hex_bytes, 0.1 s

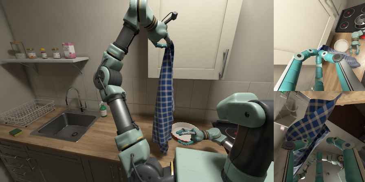R 267 594 661, -100 0 -1, 1 0 -100, 45, tips 0 -31 147, 26 15 147, -26 15 146. L 154 11 673, 60 50 62, 56 30 -77, 4, tips 0 6 147, 11 -6 147, -9 -7 147. Camera 786, -1 37 93, 100 3 0

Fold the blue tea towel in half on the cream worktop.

800800800800800800AF1800800800800800800800800800800800800800800800FC4800800800800800800800800800
